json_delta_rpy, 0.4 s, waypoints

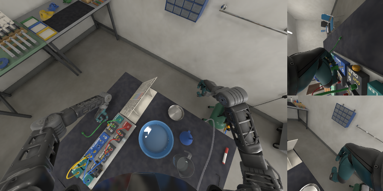R 469 -348 381, 4 16 -99, 97 -24 0, 12, tips 17 28 107, 17 66 107, 7 44 74, -10 41 66. L 297 326 124, -69 -34 -63, 44 -90 0, 2, tips 17 -34 106, 20 -57 108, 7 -46 62, -11 -44 55. Base. Head 0 69. Camera 216 0 947, 36 0 -93, 0 -100 0

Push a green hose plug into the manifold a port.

{"right": {"position": {"x": -0.3, "y": -0.1, "z": 0.3}, "rotation": {"roll": -0.1, "pitch": 0.0, "yaw": 0.0}, "grip": 0.12, "thumb": {"thumb_x": 0.0, "thumb_y": 0.1, "thumb_z": 0.0}, "index": {"index_x": -0.1, "index_y": -0.1, "index_z": -0.1}, "middle": {"middle_x": 0.0, "middle_y": 0.1, "middle_z": 0.2}, "ring": {"ring_x": 0.0, "ring_y": 0.2, "ring_z": -0.8}}, "left": {"position": {"x": -102.2, "y": -7.0, "z": -27.8}, "rotation": {"roll": -2.2, "pitch": 4.1, "yaw": 4.7}, "grip": 0.00, "thumb": {"thumb_x": 2.9, "thumb_y": -15.1, "thumb_z": -8.2}, "index": {"index_x": 1.7, "index_y": 16.1, "index_z": -10.2}, "middle": {"middle_x": 0.0, "middle_y": 0.9, "middle_z": 0.9}, "ring": {"ring_x": 0.0, "ring_y": 0.0, "ring_z": 1.0}}, "base": {"forward": -0.1, "left": 0.0, "turn_left": 0.0}}
